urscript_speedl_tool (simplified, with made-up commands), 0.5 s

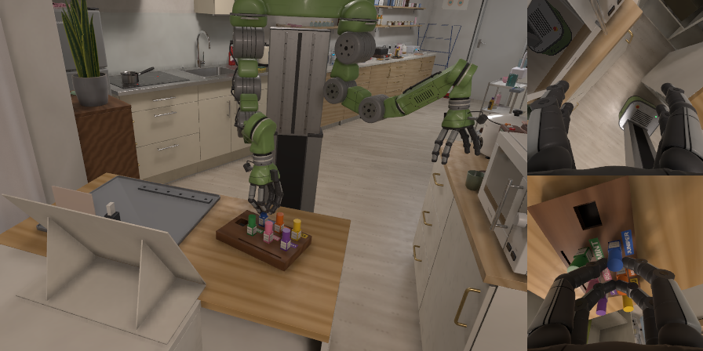R 33 574 953, 12 99 -12, 72 -1 69, 16, tips 18 -16 146, 18 16 147, -18 6 143, -18 -5 143. L 638 419 1071, 14 98 -15, -91 6 -41, 126, tips 18 74 147, 18 -74 147, -18 -74 147, -18 74 147. Base. Camera 672, 2 43 90, 100 -4 0

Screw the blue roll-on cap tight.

right: speedl(in_tool([0.017, -0.030, -0.002, 0.37, -0.01, 2.09]), a=5)
right: rq_move(252)
right: set_thumb([0.000, 0.000, 0.000])
right: set_index([0.000, 0.000, 0.000])
right: set_middle([0.000, 0.000, 0.000])
right: set_ring([0.000, 0.000, 0.000])
left: speedl(in_tool([0.000, 0.000, 0.000, 0.00, 0.00, 0.00]), a=5)
left: rq_move(0)
left: set_thumb([0.000, 0.000, 0.000])
left: set_index([0.000, 0.000, 0.000])
left: set_middle([0.000, 0.000, 0.000])
left: set_ring([0.000, 0.000, 0.000])
set_base([0.000, 0.000, 0.000])
